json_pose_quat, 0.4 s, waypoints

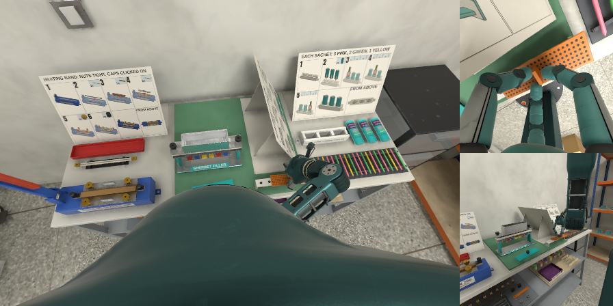R 357 -281 71, 14 0 -99, -87 -47 -12, 17, tips 0 -16 153, 15 9 153, -15 9 153. Base. Head -7 62. Camera 94 -8 823, 47 -6 -88, -12 -99 0
{"arm": {"position": [0.357, -0.281, 0.071], "rotation": [0.036, -0.856, 0.513, -0.060], "gripper": 0.017, "thumb": [0.000, -0.016, 0.153], "index": [0.015, 0.009, 0.153], "middle": [-0.015, 0.009, 0.153]}, "base": [0.000, 0.000, 0.000], "head": [-0.121, 1.082]}

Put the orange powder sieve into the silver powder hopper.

{"arm": {"gripper": 0.000, "thumb": [0.000, -0.011, 0.152], "index": [0.011, 0.006, 0.153], "middle": [-0.008, 0.004, 0.152]}}
